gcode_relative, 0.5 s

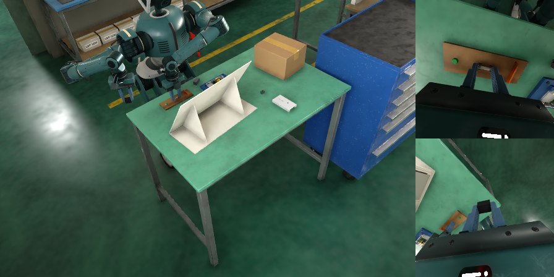R 312 -390 973, 0 0 -100, -50 -87 0, 27. L 298 -132 827, 0 0 -100, -1 100 0, 31. Base. Camera 1579 -762 1943, -59 37 -72, 60 79 -9

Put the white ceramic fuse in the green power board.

T1 G91 G1 X0.0 Y0.0 Z0.0 A0.0 B0.0 C0.0 S0.2
T2 G91 G1 X2.4 Y3.0 Z37.9 A0.0 B0.0 C0.0 S26.2
